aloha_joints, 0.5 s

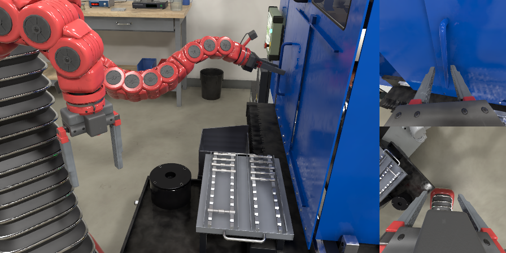R joints 32 37 -34 6 22 -40 45, 592 38 462, 0 0 -100, 0 -100 0, 80. L joints 102 12 -31 19 160 20 -31, 396 834 431, 49 79 -37, 85 -53 0, 40. Torso joints 683. Camera 1121 -154 856, -68 54 -49, 62 78 0
[1.786, 0.216, -0.534, 0.340, 2.792, 0.352, -0.549, 0.50, 0.551, 0.644, -0.586, 0.101, 0.384, -0.696, 0.793, 1.00, 0.683]

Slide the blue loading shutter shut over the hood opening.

[1.720, 0.193, -0.551, 0.397, 2.754, 0.396, -0.639, 0.57, 0.552, 0.644, -0.587, 0.101, 0.385, -0.696, 0.793, 1.00, 0.683]
